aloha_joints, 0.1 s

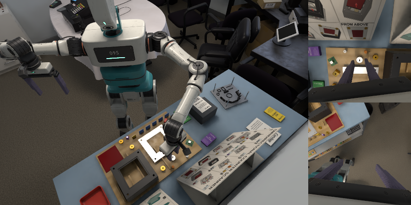R joints 124 68 -89 119 -62 112 -124, 330 -305 306, 0 0 -100, -1 -100 0, 128. L joints 91 36 -100 67 -86 82 -106, 577 279 66, -1 0 -100, 70 -72 -1, 40. Torso joints 395. Base. Camera 929 248 930, -62 -6 -78, 0 100 -7
[1.582, 0.634, -1.748, 1.163, -1.495, 1.424, -1.845, 0.31, 2.167, 1.191, -1.555, 2.069, -1.084, 1.952, -2.158, 1.00, 0.395, 0.000, 0.000, 0.000]

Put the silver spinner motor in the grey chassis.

[1.580, 0.639, -1.747, 1.173, -1.496, 1.417, -1.840, 0.31, 2.167, 1.190, -1.555, 2.069, -1.084, 1.952, -2.158, 1.00, 0.395, 0.000, 0.000, 0.000]
